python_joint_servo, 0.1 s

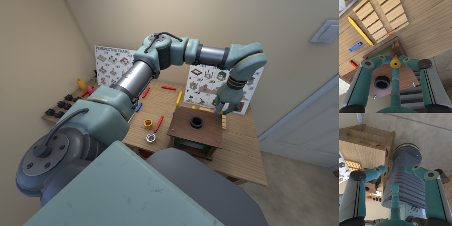R joints 4 124 -8 108 -68 89 -19, 336 -428 322, 0 29 -96, -100 0 0, 49, tips 0 -33 147, 28 16 147, -28 16 146. L joints 97 19 -92 94 -119 109 -32, 500 45 201, 0 0 -100, 32 -95 0, 20, tips 0 17 146, 15 -9 146, -16 -9 146. Torso joints 329. Base. Head 35 50. Camera 88 42 599, 52 37 -77, 57 -82 0
right.servo_j([0.069, 2.158, -0.133, 1.887, -1.180, 1.556, -0.333])
right.gripper.move(0.049)
right.move_thumb(0.000, -0.033, 0.147)
right.move_index(0.028, 0.016, 0.147)
right.move_middle(-0.028, 0.016, 0.146)
left.servo_j([1.697, 0.330, -1.607, 1.635, -2.069, 1.902, -0.550])
left.gripper.move(0.020)
left.move_thumb(0.000, 0.017, 0.146)
left.move_index(0.015, -0.009, 0.146)
left.move_middle(-0.016, -0.009, 0.146)
torso.move(0.329)
base.move(0.000, 0.000, 0.000)
head.move(0.611, 0.874)

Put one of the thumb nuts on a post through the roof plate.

right.move_thumb(0.000, -0.032, 0.147)
left.servo_j([1.681, 0.334, -1.611, 1.646, -2.078, 1.890, -0.538])
left.gripper.move(0.005)
left.move_thumb(0.000, 0.007, 0.142)
left.move_index(0.003, -0.001, 0.139)
left.move_middle(-0.006, -0.004, 0.141)
